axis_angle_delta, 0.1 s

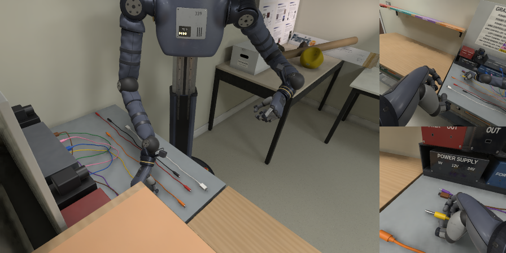R 537 -169 1, 39 35 -86, 66 -75 -1, 12, tips 18 28 106, 17 66 108, 6 43 74, -10 41 66, -21 39 60. L 359 253 294, -12 -75 -65, -99 16 -1, 13, tips 17 -27 107, 17 -67 108, 6 -44 74, -10 -40 66, -21 -39 60. Base. Camera 1105 -101 786, -80 10 -59, 8 99 6

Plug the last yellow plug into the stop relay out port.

right position: -0.1 0.1 -0.2; gripper: 1.2; thumb: 0.0 0.0 0.0; index: 0.0 0.0 0.0; middle: -0.1 0.0 0.0; ring: 0.0 0.0 0.0; little: 0.0 0.1 0.0
left position: 0.0 0.0 0.0; gripper: 1.3; thumb: 0.0 0.0 0.0; index: 0.0 0.0 0.0; middle: 0.0 0.0 0.0; ring: 0.0 0.0 0.0; little: 0.0 0.0 0.0
base: 0.0 0.0 0.0
